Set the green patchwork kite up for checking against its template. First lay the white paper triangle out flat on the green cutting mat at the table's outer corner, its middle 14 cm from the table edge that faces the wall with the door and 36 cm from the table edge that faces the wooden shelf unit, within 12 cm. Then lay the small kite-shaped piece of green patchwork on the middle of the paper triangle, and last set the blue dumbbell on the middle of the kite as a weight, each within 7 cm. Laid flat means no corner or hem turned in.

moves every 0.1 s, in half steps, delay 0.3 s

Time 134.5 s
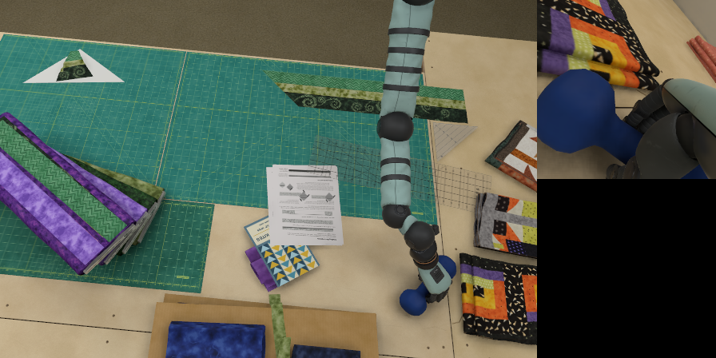C562 R630815334500600500570500428023t515525624i522564626m505562625r488566622l468568610e599752427

Rt500505500i500498499m500495500r500499500
Rt499500500
Rt501517495i499487496m500496498r500497499l500498500
Rt503532487i498479492m500493495r500494498l500497499
Rt505540480i498474489m500489494r501492497l500497499
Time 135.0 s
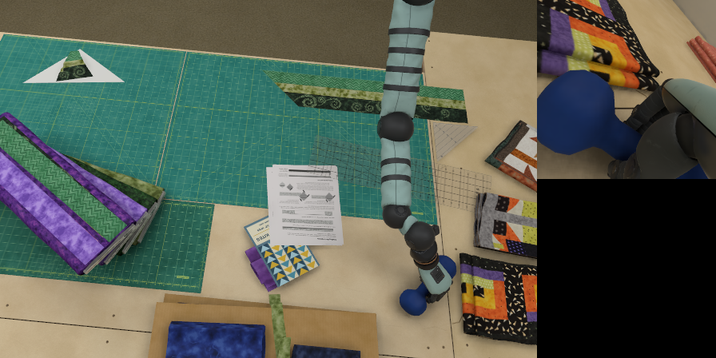C562 R630815334500600500570501428014t515529625i522560626m505556626r488561622l468568610e599751427

Rl500497499
Rl500498500
Rl500498500
R500496500500500500500
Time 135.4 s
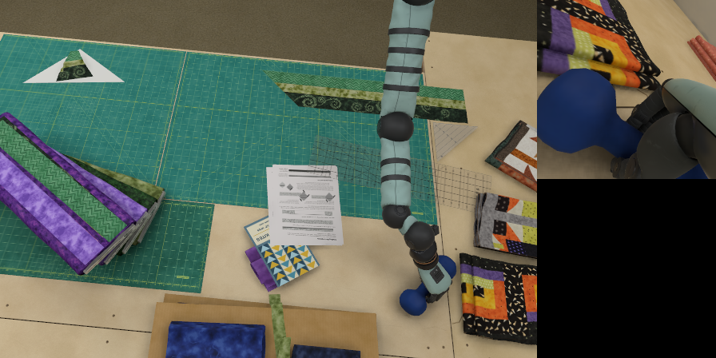C562 R630816334500600500570501428008t515533623i521557625m505554624r488559622l468567609e599752427

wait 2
R500490500
R500484500
R499478498
R500470496
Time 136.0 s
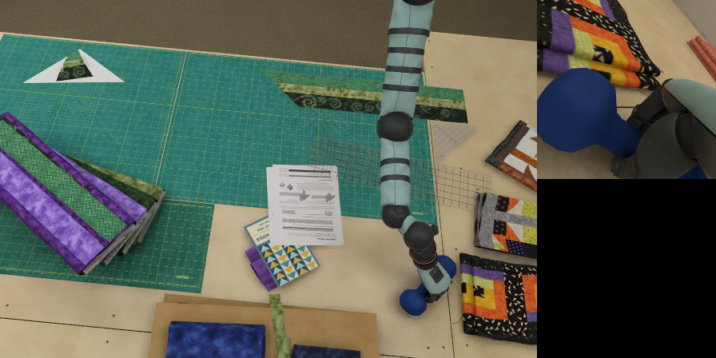C562 R630816334500600500570500428008t515533623i521557625m505554625r488559621l468567609e598752427

R500462491
R502460490
R500450491
R498450496
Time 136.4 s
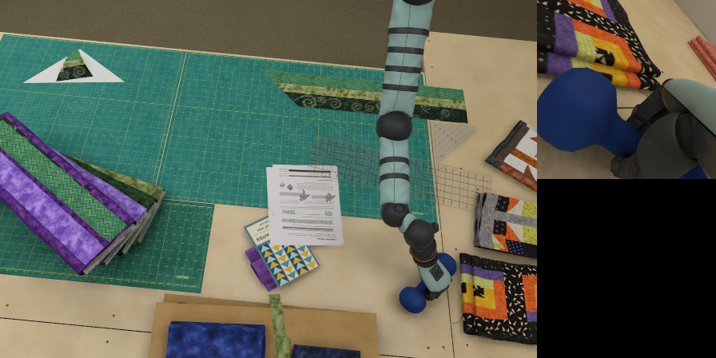C562 R630814335500600501570501428006t515534623i521557625m505553625r488559621l468567609e598752427

R495456496
R496464500t505530485l500498500
R496464500
R494464501
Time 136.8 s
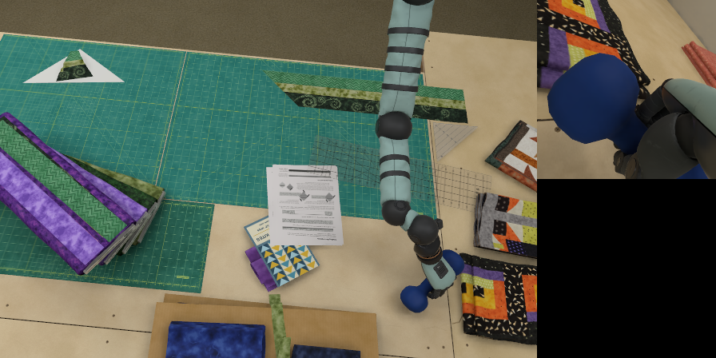C562 R630806335500600501570501428000t515539621i521555625m505549623r488558621l468568609e597751427

R492466502
R492468502
R492470502
R491474500
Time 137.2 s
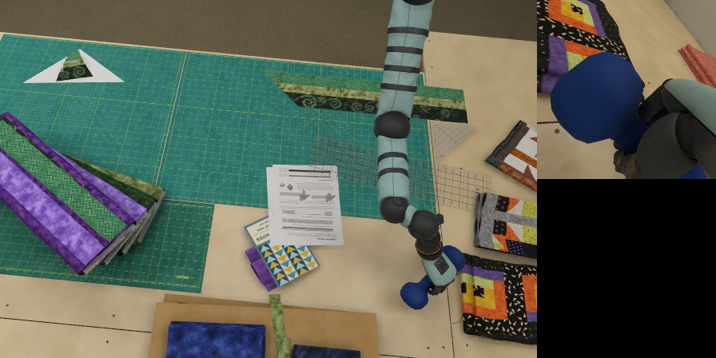C562 R628801336500600501570500428000t515539621i521554624m505549623r488558622l468568609e596751426

R491476500
R496478500
R499482498
hold
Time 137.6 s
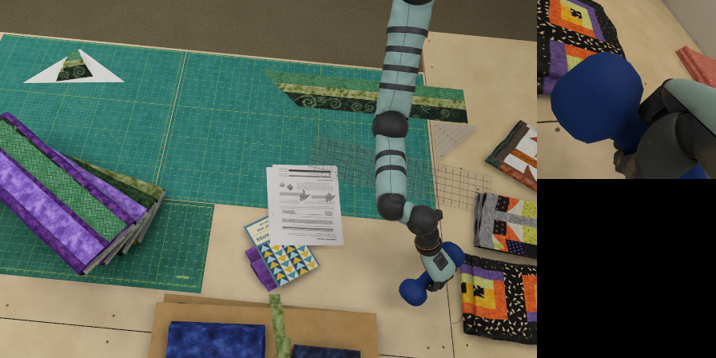C562 R626797338500600501570500428000t515539621i521554624m505549623r488558622l468568609e594750426

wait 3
R502488495
R503486492
R503486492496500502500
hold
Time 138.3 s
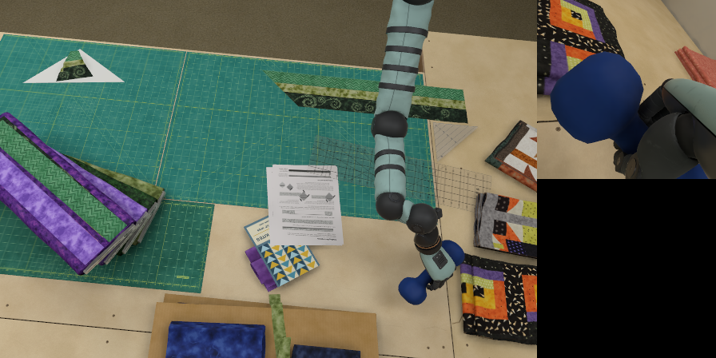C562 R626796338500600501570501428000t515539621i521554624m505549623r488558622l468568609e594750426

hold
R486488498498504501500
R472488499498508501500
R463490503498510501500
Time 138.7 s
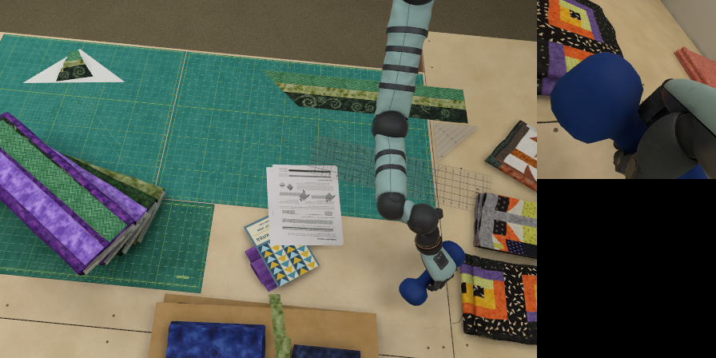C562 R626796338500600500570500428000t515539621i521554624m505549623r488558622l468568609e594750426

R463488503498510501500
R462488504498510501500
R457488504498512501500
R454490506501514502500
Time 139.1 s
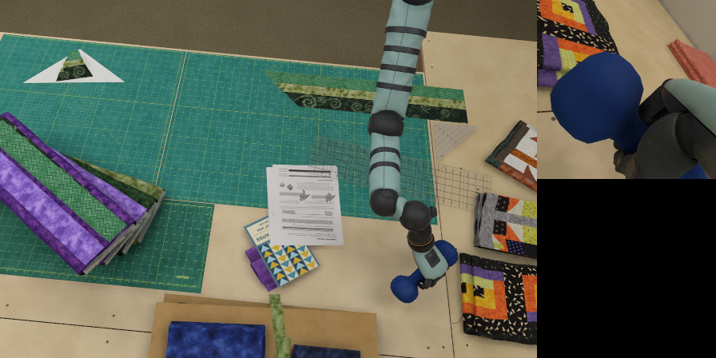C562 R620796339500600500565500424000t515539621i521554624m505549623r488558622l468568609e592752428

R453488504501514502500
R452486503498514501500
R449488506498514501500
R444488509498516501500
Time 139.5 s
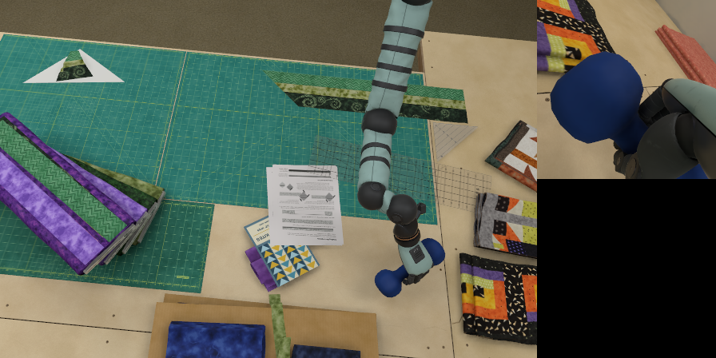C562 R610796341500600501558501418000t515539621i521554624m505549623r488558622l468568609e588754431

R441488508499516503500
R439490509499518503500
R438490510498518501500
R435490514498518501500
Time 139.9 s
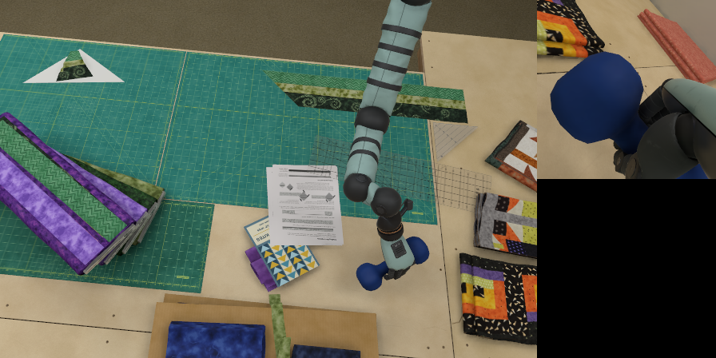C562 R598796343500600500547500412000t515539621i521554624m505549623r488558622l468568609e584757435

R433490515499518503500
R433490515499520503500
R430488512499520503500
R426490514501520502500
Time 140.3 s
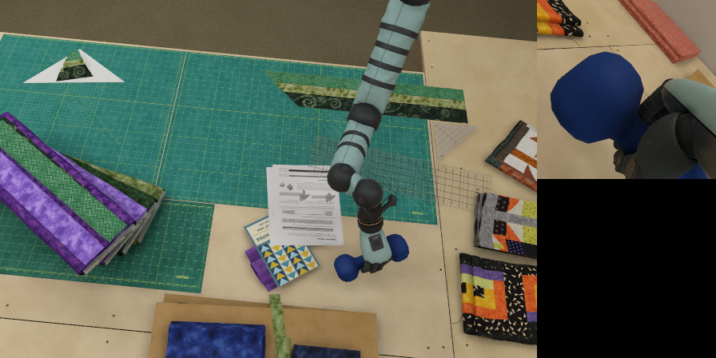C562 R584796347500600500535500406000t515539621i521554624m505549623r488558622l468568609e580759440

R424490515498522501500
R423490517498522501500
R424492519499522503500
R422490518499522503500
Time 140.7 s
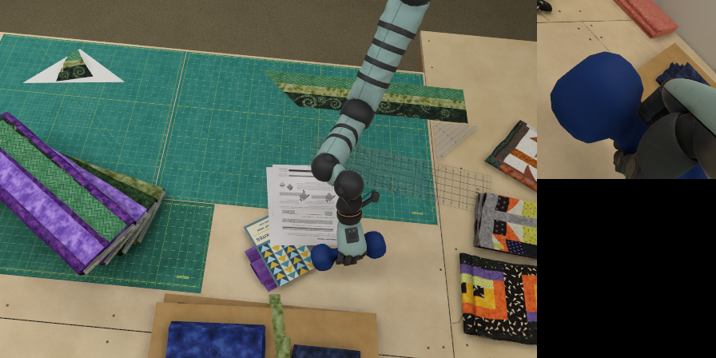C562 R568796351500600500519500402000t515539621i521554624m505549623r488558622l468568609e575761444

R423490522501522502500
R423490525499524503500
R423492525499524503500
R424492526499522503500
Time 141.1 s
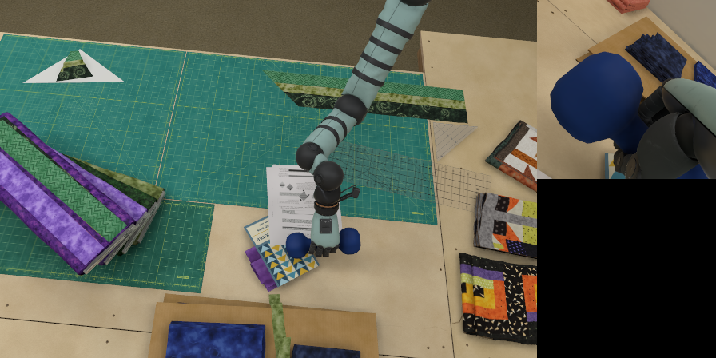C562 R551797357501600500502500400000t515539621i521554624m505549623r488558622l468568609e571762449

R424488526499524503500
R425488530499524503500
R427490533501524502500
R427490538501524502500
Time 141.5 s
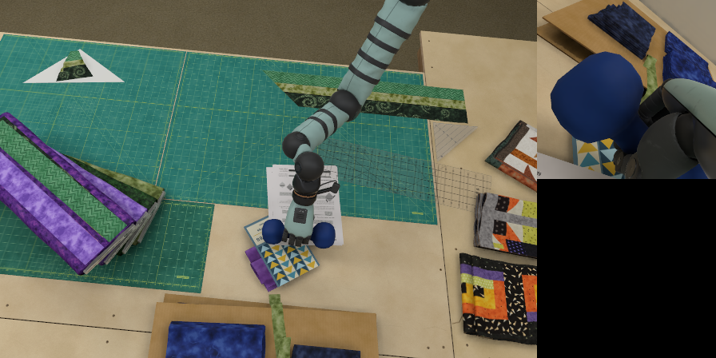C562 R534797363500600500484500401000t515539621i521554624m505549623r488558622l468568609e567764454

R427488542499524503500
R429488546499524503500
R430488548499524503500
R434488550501522502500
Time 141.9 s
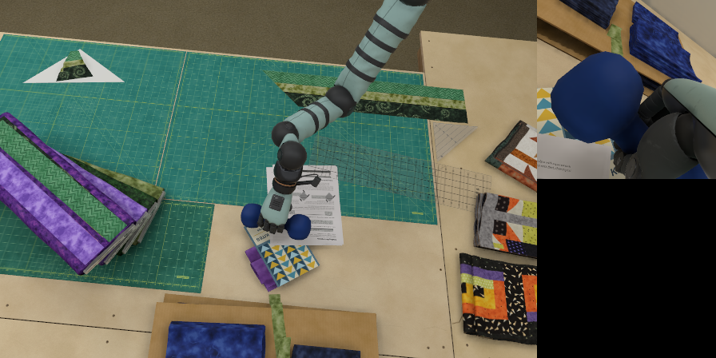C562 R518797372501600500465500406000t515539621i521554624m505549623r488558622l468568609e565765459

R436488554502522504500
R435488557502524504500
R437490557501524502500
R440490558499522503500
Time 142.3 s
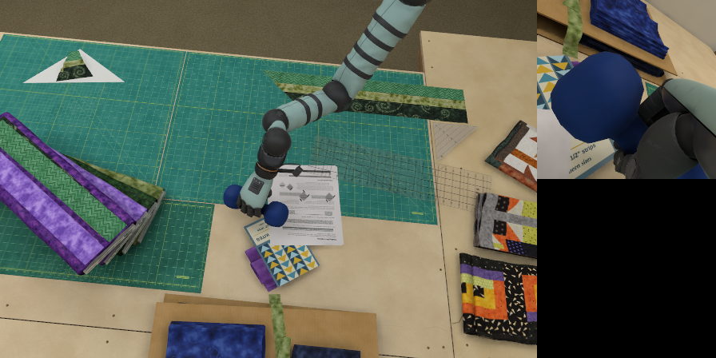C562 R503797384501600499449500414000t515539621i521554624m505549623r488558622l468568609e562766465

R445490558501522502500
R449490558501522502500
R450488555502520504500
R454488554502520504500
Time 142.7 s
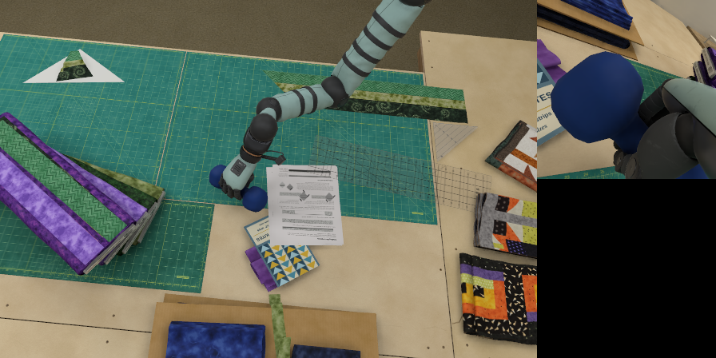C562 R490798398501600499434500424000t515539621i521554624m505549623r488558622l468568609e561767470

R457488552501520502500
R461488554501520502500
R462488556501520502500
R465488554501520502500
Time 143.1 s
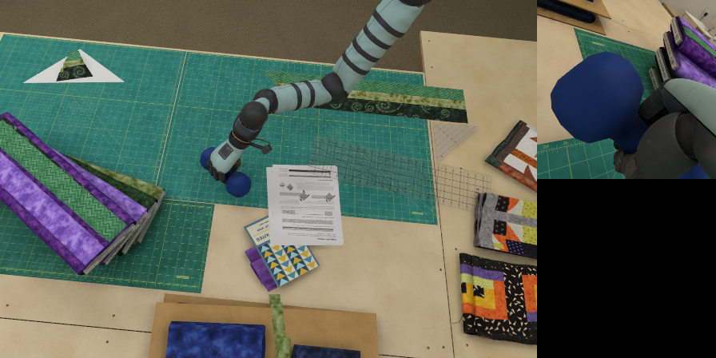C562 R480798411500600499423500436000t515539621i521554624m505549623r488558622l468568609e561768474

R465486554502518504500
R469486552504516503500
R471488553503516501500
R473488552501516502500
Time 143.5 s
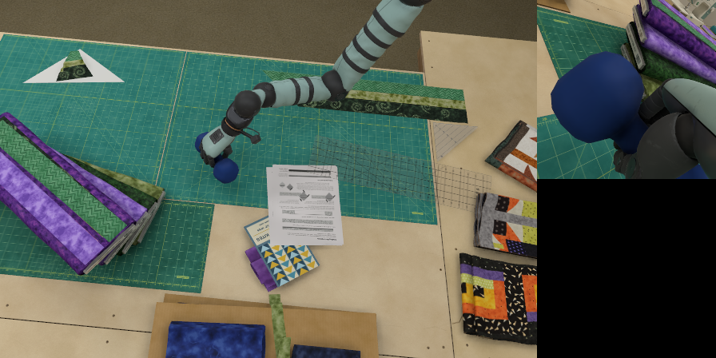C562 R472799424500600499414500449000t515539621i521554624m505549623r488558622l468568609e562769478

R473488552501516502500
R476486549501514502500
R477486546501514502500
R477488546503514501500
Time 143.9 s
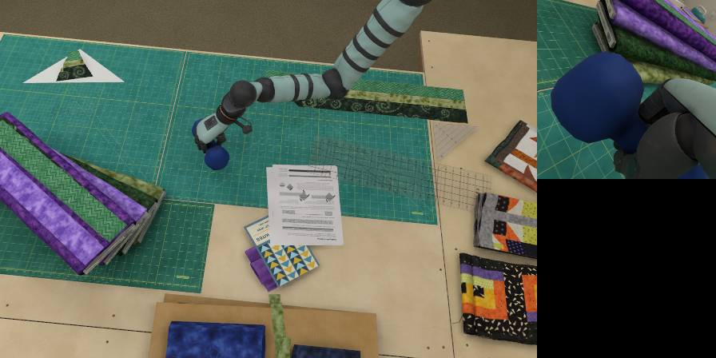C562 R466799436500600499408500460000t515539621i521554624m505549623r488558622l468568609e562770480

R480488544503512501500
R481488541502510504500
R483488541502510504500
R485488535503510501500
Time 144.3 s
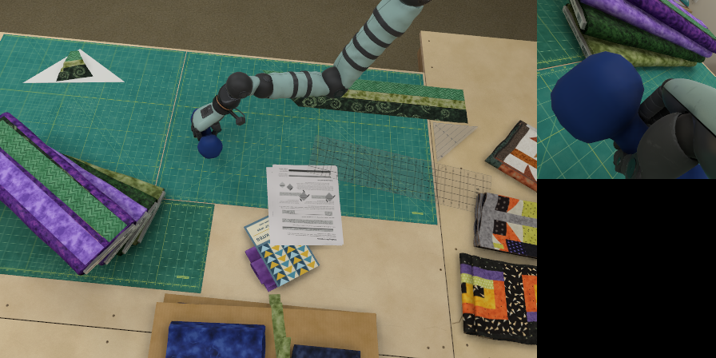C562 R462799446501600499405500470000t515539621i521554624m505549623r488558622l468568609e562770482

R484488531503508501500
R488488520
R493490508501502502500
hold
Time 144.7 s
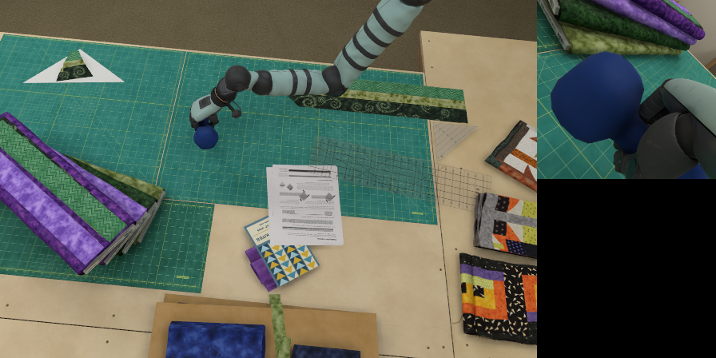C562 R460799454500600499403500478000t515539621i521554624m505549623r488558622l468568609e562771483

R496488500
R495488503503500501500
R495488503504500500500
B499499500
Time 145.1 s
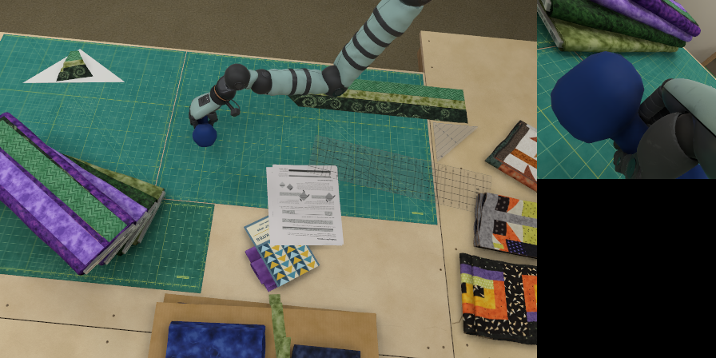C562 R459799455499600499402499479000t515539621i521554624m505549623r488558622l468568609e562771484

B497494500
B494488500
B491481500
B487474500
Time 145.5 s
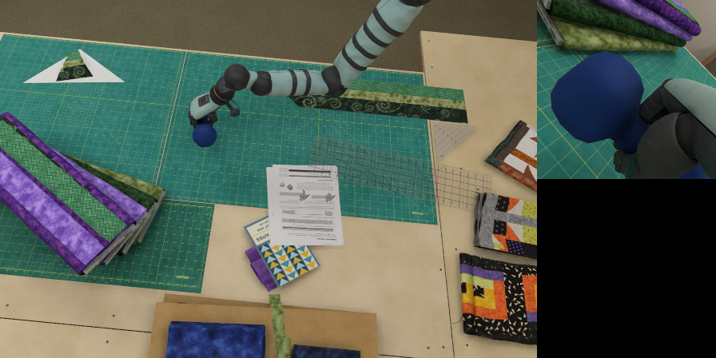C562 R459799456500600500402500479000t515539621i521554624m505549623r488558622l468568609e562770483

B484468500
B482463500
R494488501 B479458500
B477454500
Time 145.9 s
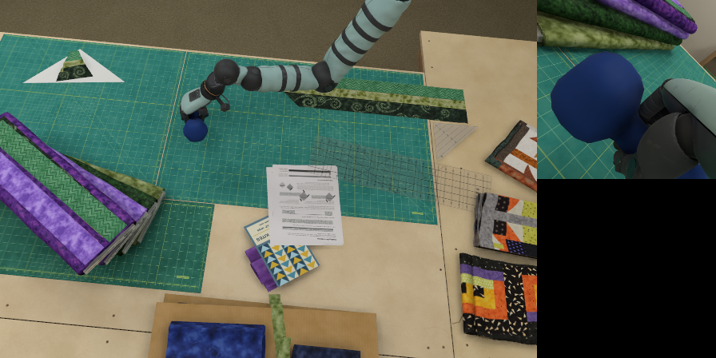C562 R450799461500600500402500479000t515539621i521554624m505549623r488558622l468568609e554770488

B475450500
B473446499
B471443499
B470440500
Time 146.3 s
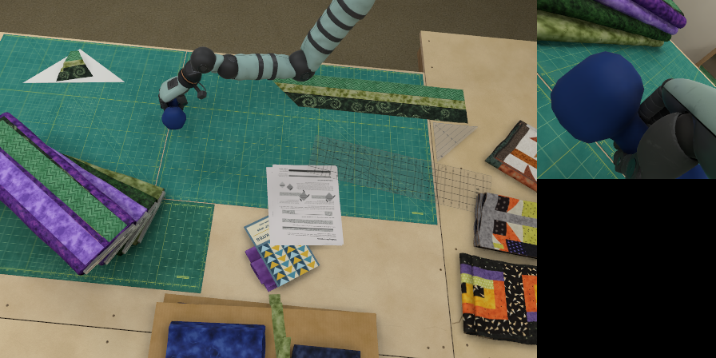C562 R431799473500600500402500479000t515539621i521554624m505549623r488558622l468568609e537770498

B470438500
B469438500
B469438500
B469438500
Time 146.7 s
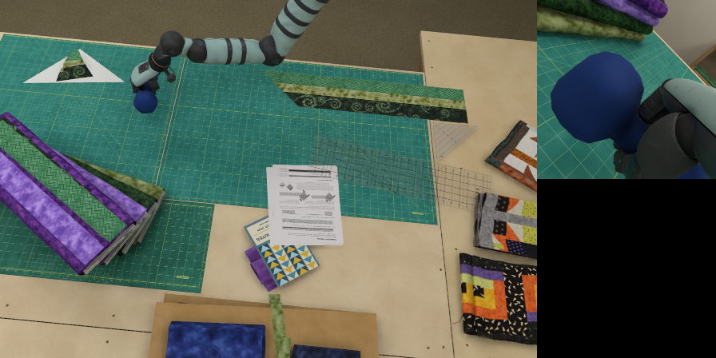C562 R406799488500600500402500479000t515539621i521554624m505549623r488558622l468568609e512770513

B470439500
B471441500
B472444500
B473447500
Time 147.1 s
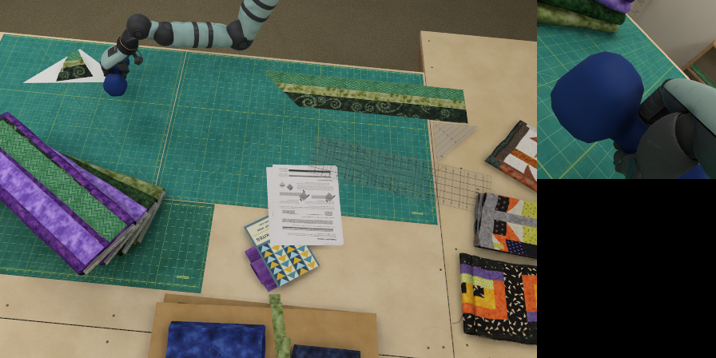C562 R380799504500600500402500480000t515539621i521554624m505549623r488558622l468568609e486770530

B475450500
B477454499
B480459499
B482465500
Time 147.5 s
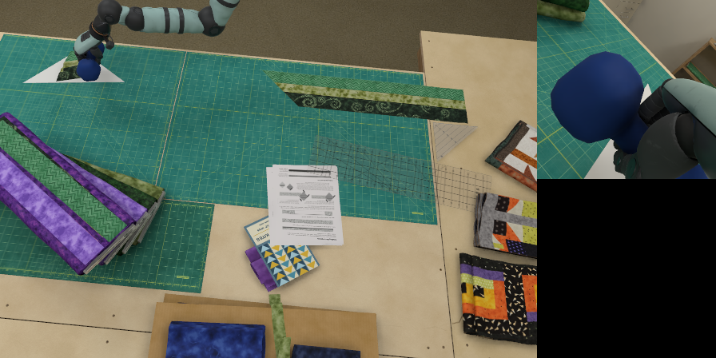C562 R356799519500600500402500480000t515539621i521554624m505549623r488558622l468568609e461770545

B485470500
B488476500
B491482500
B494489500
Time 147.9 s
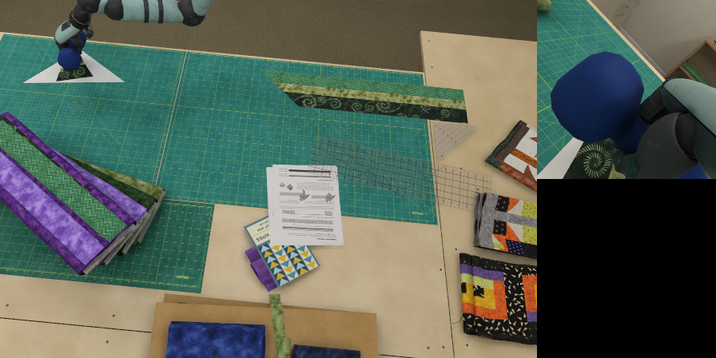C562 R339799530500600500402500480000t515539621i521554624m505549623r488558622l468568609e443770556

B498495500
hold
hold
hold
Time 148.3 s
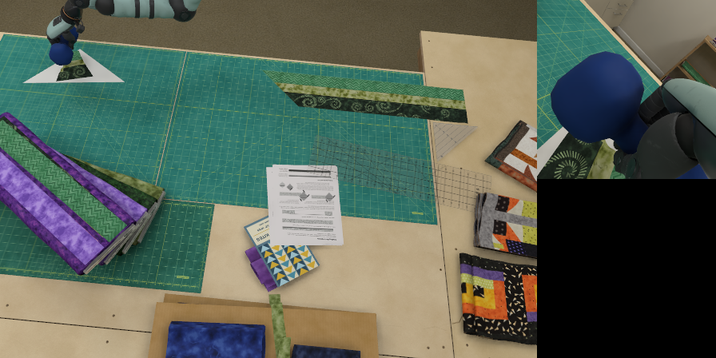C562 R332799534500600500402500480000t515539621i521554624m505549623r488558622l468568609e435770561

hold
hold
R498492501503500501500
R496494502505500502500
R496498505508500503500
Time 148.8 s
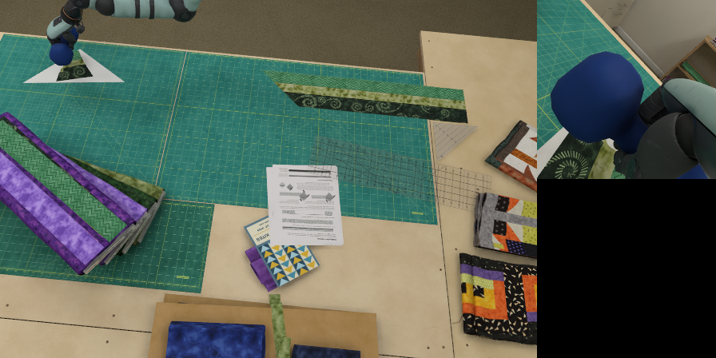C562 R333799534500600500402500480000t515539621i521554624m505549623r488558622l468568609e435770561

R494500505508500503500
R496504505510500502500
R494506505511500503500
R495506503511500503500
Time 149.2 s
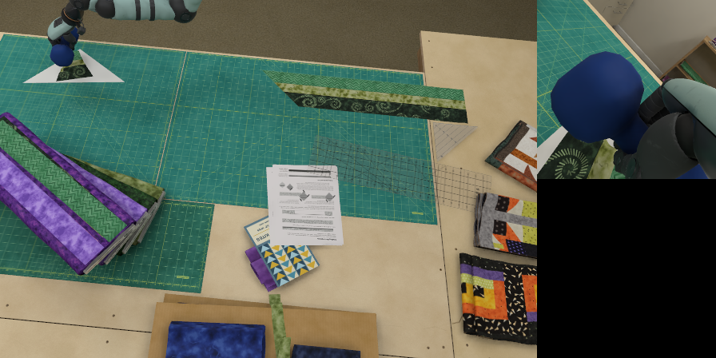C562 R333800534499600503402500480000t515539621i521554624m505549623r488558622l468568609e435770559

R496508502513500502500
R496508500513500502500
R495506498511500503500
R496506497511500503500
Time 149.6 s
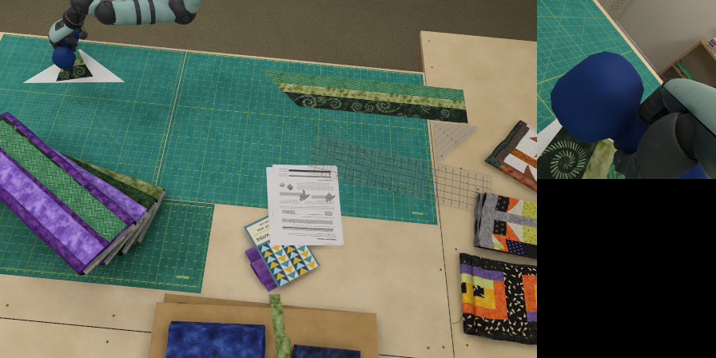C562 R333803535498600509402500480000t515539621i521554624m505549623r488558622l468568609e436770557

R496504497511500503500
R496504497510500502500
R496502497508500503500
R495500496508500503500
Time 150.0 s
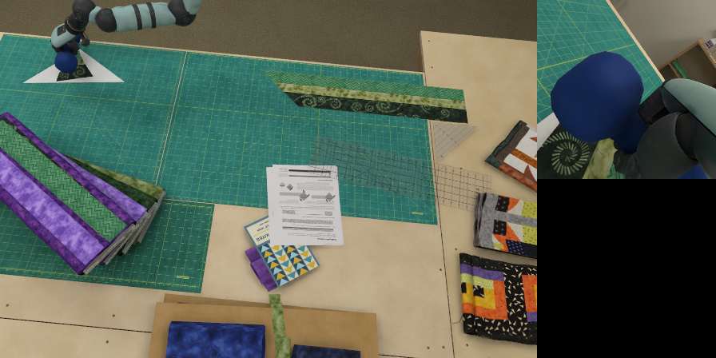C562 R333807536496598517402500480000t516539621i521554624m505549623r488558622l468568609e436769555

R496498497
R496492497503500501500
R497490499
hold
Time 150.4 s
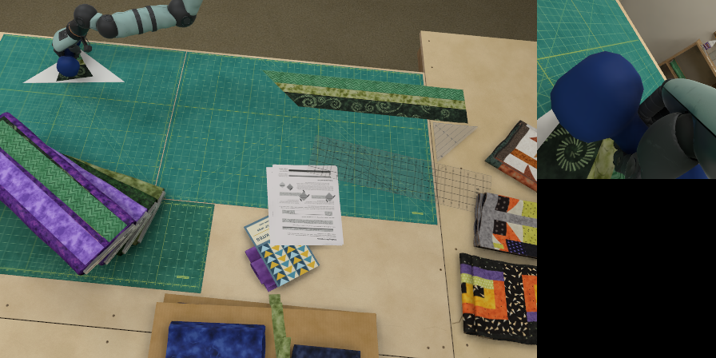C562 R333810536495597523402500480000t516539621i521554624m505549623r488558622l468568609e436769553

hold
hold
hold
R493490499
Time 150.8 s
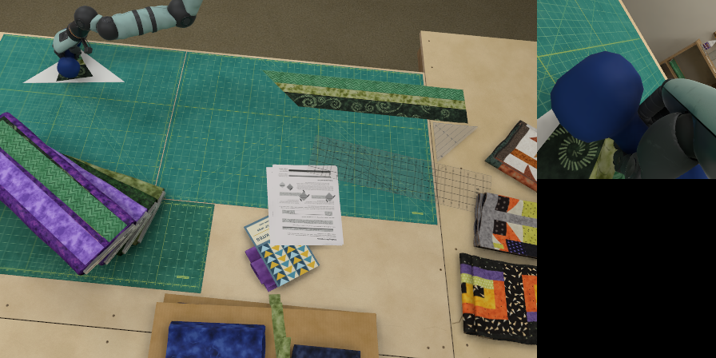C562 R333811536495597524402500480000t516539621i521554624m505549623r488558622l468567609e436769553

R492488502
R492488502
hold
hold
hold
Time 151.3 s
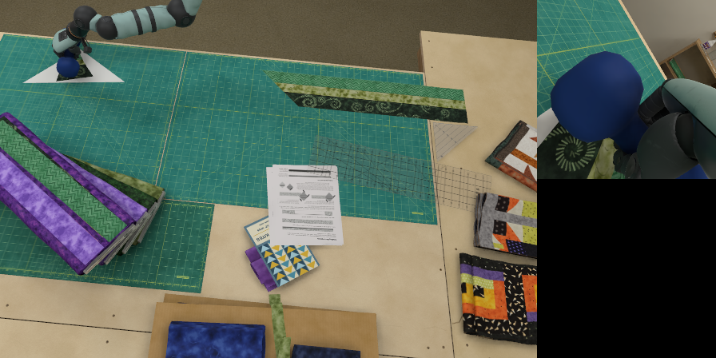C562 R332811536495597524402500480000t516539621i521554624m505549623r488558622l468567609e435769553

hold
R496492497
R496496497
R495496498
R496496500
R496494500
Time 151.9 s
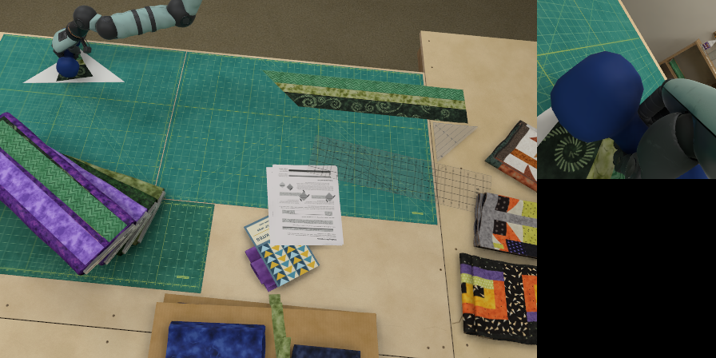C562 R332811536495597524402500480000t516539621i521554624m505549623r488558622l468567609e435769553

R497494499
R496494497
hold
R496492497
